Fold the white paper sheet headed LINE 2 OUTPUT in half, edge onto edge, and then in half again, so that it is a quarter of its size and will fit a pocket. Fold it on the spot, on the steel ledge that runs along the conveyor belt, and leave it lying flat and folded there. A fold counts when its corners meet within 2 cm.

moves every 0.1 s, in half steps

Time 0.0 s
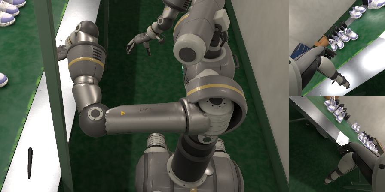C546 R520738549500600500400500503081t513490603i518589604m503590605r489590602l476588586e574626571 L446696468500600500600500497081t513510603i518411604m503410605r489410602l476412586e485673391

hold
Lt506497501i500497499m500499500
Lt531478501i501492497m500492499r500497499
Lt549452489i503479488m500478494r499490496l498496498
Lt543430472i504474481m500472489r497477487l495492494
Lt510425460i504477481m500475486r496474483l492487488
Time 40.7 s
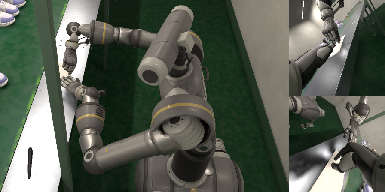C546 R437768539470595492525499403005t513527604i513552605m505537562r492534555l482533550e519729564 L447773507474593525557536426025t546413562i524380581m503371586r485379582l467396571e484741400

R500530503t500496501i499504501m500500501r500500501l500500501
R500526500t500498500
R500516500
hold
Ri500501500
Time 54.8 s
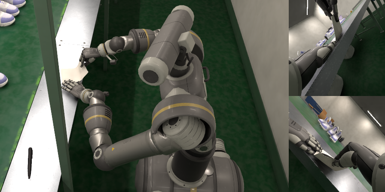C546 R453759542456590498412457480000t511534606i514543605m505538553r492536547l481535543e566725574 L449784513470592524564538433025t547413562i523379581m504371585r485379582l467396571e492749409

hold
hold
Li500506506
hold
Li500506505
Lr500500499
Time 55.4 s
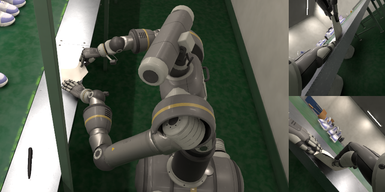C546 R453759542456590498412457480000t511534606i514543605m505538553r492536547l481535543e567725574 L449784513470592524564538433025t547413562i523379581m504371586r485378582l467396571e492749409

Lm501505505
Rt500499500i500502501 Li500506506
Rt501502499 Lm501507506
hold
Rt501504499i500502501
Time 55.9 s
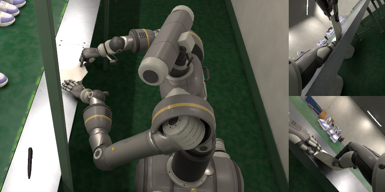C546 R453759542456590498412456480000t511534605i514546606m505538553r492536547l481535543e567725574 L449784513470592524564538433025t547413562i523380581m504371585r485380584l467396571e492749409

Rt502506498 Lr500498497
Ri501502501 Li499506506
Lr500498496
Rt501506498i501502501 Lr500498496
Rt501505498i501502501 Lr500498496
Rt501505498 Lr500498495
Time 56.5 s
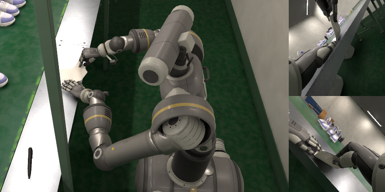C546 R453759542456590498412456480000t513539604i515551607m505538553r492536547l481535543e567725574 L449784513470592524564538433025t547413562i523380581m503371585r485379583l467396571e492749409

Ri501502501 Lm502506507r500499496
Rt501504498 Li499505507r500499497
Rt501504497i501502500 Lr500500501
Lr500499501
R492500500501500490500t501505497i501502500 Lr500501502
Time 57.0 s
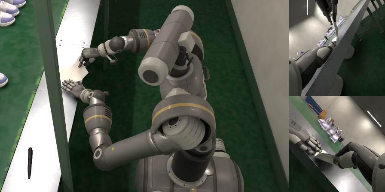C546 R453759542456590498412456480000t514542602i517553608m505538553r492536547l481535543e567725574 L449784513470592524564538433025t547413562i523380582m503371586r485377581l467396571e492749409

R483498500505500474500t502507496
R477496498508500466500 Li499506506
R477494498509500464500e427448521 Li499505505
R477494500509500464500i500502500e435496501 Li499505506
R477494498509500464500e435532484 Li499504504m502505505
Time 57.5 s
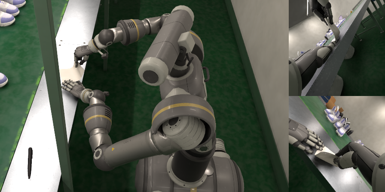C546 R449758542484599505403485478000t514543601i517554608m505538553r492536547l481535543e549715579 L449784513470592524564538433024t547413562i522380583m503372586r485378582l467396571e492749409

R473496493509500464500
R472496492509500464500i500502500
R470500494508500463500t501506497 Li499505504
R470502494508500463500
R469504492509500464500
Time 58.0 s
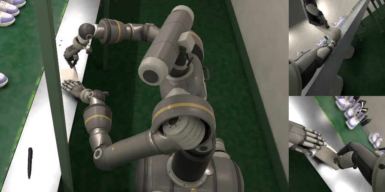C546 R443758540519597512405521479000t514544600i517554608m505538553r492536547l481535543e527725570 L449784513470592524564538433025t547413562i522379581m504371585r485378582l467396571e492749409

R469506492509500464500t502506497i500502500e419502461
R470510494509500464500e420496459
R470514494509500464500
R470518494508500469500i500502500 Li500505506
R474518495505500477500
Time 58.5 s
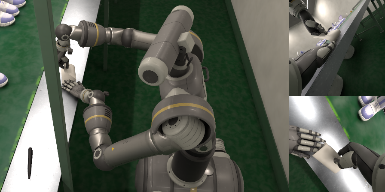C546 R436760538550585519417553481000t514544600i518555608m505538553r492536547l481535543e506725558 L449784513470592524564538433025t547413562i522379581m504371585r485378582l467396571e492749409

R483520498503500489500
R489524497
R493524499
R494520500i500502500 Lm501506507
R497514500
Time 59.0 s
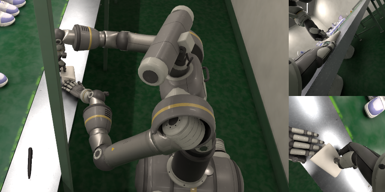C546 R433765538554582520420557482000t514544600i518555608m505538553r492536547l481535543e502726554 L449784513470592524564538433025t547413562i523379581m504371585r485378582l467396571e492749409

hold
Li500506506m501505506
hold
Lm501506507
Ri500502500
R501504501 Lm501506506
R510506504
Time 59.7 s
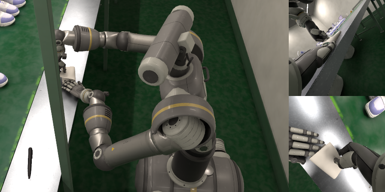C546 R433766538554582520420557482000t514545600i518556608m505538553r492536547l481535543e502727554 L449784513470592524564538433025t547413562i522380581m504371586r485378582l467396571e492749409

R516508504
R510514504
R501516501501500499500 Lm500507506
hold
R501512501i500502500
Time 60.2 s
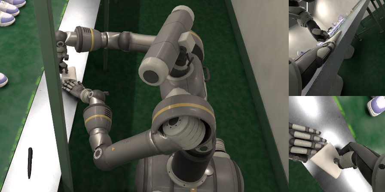C546 R435768538554582520420557482000t514544600i518554608m505538553r492536547l481535543e504727555 L449784513470592524564538433025t547413562i523380581m504371585r485378582l467396571e492748409

Lm500506506
hold
L499510496
L500502492496502496500
L507494479496504496500
L519492452i499505506
L520480447497496500500i499503504
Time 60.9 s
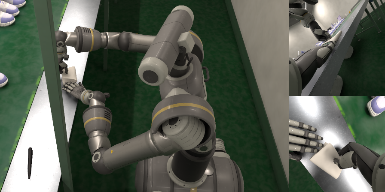C546 R435768538554582520420557482000t514543600i518553608m505538553r492536547l481535543e504728555 L451782507472593523563536432021t547413562i523383585m504375589r485378582l467396571e491749403

L501444473496482504500i499502503m499501502e493492487
L482428513496474507500i500498498m500497498e487484540
L474458556496472510500i500497497m500495495e496488585
L477492567496476510500i501496496m500496495e499486593
L488502541e497488552
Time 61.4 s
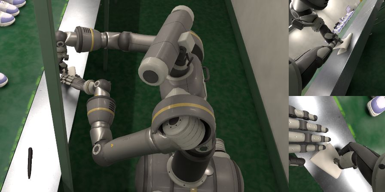C546 R435768538554582520420557482000t514543600i518553608m505538553r492536547l481535543e504727555 L448771513461591513574539445023t547413562i522382585m504373587r485378582l467396571e490746414

Li500497497
Li500497496
Li500498497
hold
L499502501i500501500
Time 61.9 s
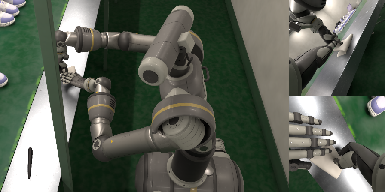C546 R435768538554582520420557482000t514543600i518553608m505538553r492536547l481535543e504728555 L447771514460591513574540446025t547413562i522379581m504372586r485378582l467396571e490745416

L497504503i500501501
hold
hold
L504514504503498494500e496494501
L510524510505498489500e492488503
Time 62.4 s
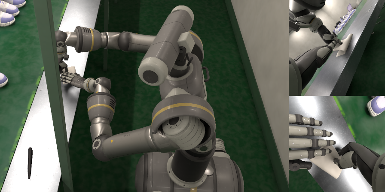C546 R435768538554582520420557482000t514543600i518554608m505538553r492536547l481535543e504727555 L448773515462591513575539446024t547413562i522380581m504372586r485378582l467396571e490745417

L504524507505500491500e490488502
Ri500502500 L499524501e493492499
L496526499
L496522499
L496526499497500503500
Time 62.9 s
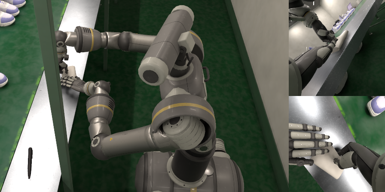C546 R435768538554582520420557482000t514543600i518553608m505538553r492536547l481535543e504727555 L448779515465592516576538447025t547413562i522380582m504371585r485378582l467396571e489744417

L494528497494500506500
L497522497497500506500
L497516497500500506500
L496516499499500504500m500501502
L497518500499500504500
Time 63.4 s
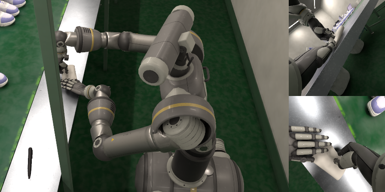C546 R435768538554582520420557482000t513543600i518553608m505538553r492536547l481535543e504727555 L447783515460590514574541446024t546412561i523379581m504370584r485378582l467396571e491745417

L499516499t501501502
Lt502502503
Lt502503504i500501502m499502502
hold
Lt503503504
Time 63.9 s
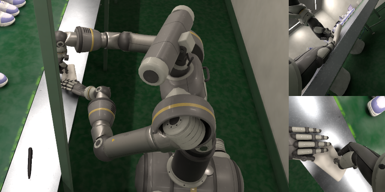C546 R435768538554582520420557482000t513543600i518553608m505538553r492536547l481535543e504727555 L447784515459590515573543447024t545411561i523378580m504371585r485378582l467396571e491746417

Lt503503504i500501501
hold
Rt499486504i496493497m500499511r500498508l501498507 Li499500500
Rt499480505i495497496m500499513 L499510499499500496500t504503503
Rt499475504i495503495m499500512 L500512500498500493500t504504503i499500499
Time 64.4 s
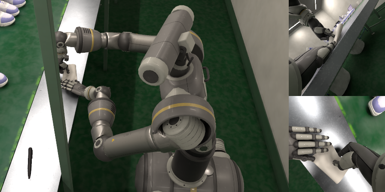C546 R435769538554582520420557482000t513533603i514548607m506536561r492534553l482533548e504728555 L447784515459590516573542447024t546412562i523379581m503372586r485378582l467396571e491746417

R500500503t500485502i496511497m499501504r500500502 Li499500498
R499496501t500491500i496511497l500500501 L500510497t503504504m501500500
Rt500500499i499503501m500500498 L500510497t504503503i500500498
R499498499t500510498i500499501m500499497 Li500500498
Rt502523494i502487498r500500498l500500499 Lt505504502i500500497
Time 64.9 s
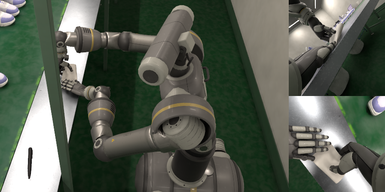C546 R435768538554581521420558482013t512521604i512557604m505537564r492534555l482533550e504727555 L447784515461591516574542447025t546413563i522379581m504372586r485378582l467396571e491746417

R497500500499500501500t503532488i504476491m500500497l501500498 Lt504503503i500499496
R490500499497500509500t504531485i505473487m500500497r500500497 Li500498495
R483498498496500516500t502519491i503482492l501500498 Li500501499m499500500
R477498498496500518500t502514494i503487495m500500497r500500498l500500498 Li500502503
R477486498495500523500t501509497i501492497r500500498l500500498
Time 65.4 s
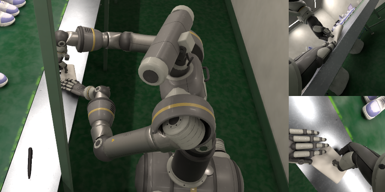C546 R432768537546587519415549481000t515537602i516548603m505536560r492534552l483533547e505728556 L447785515461591516574541447025t546412562i522379578m502371585r485378582l467396571e491746417

R483460498494500530500t499505499i499495499m500500497r500500498l500500498 Li500501504m501500500
R490448502492490531500t498502500i497498500m500500497r500500498 Li501502504m502500501
R504466504491468524500t499500501i498499500r500500498l500501498
R514488505492450517500t500500501i499500500m500500497r500501499 Lm500501501
R519496507493442516500t500499501i500501500m500501499l500501500 Li500502502m499500500
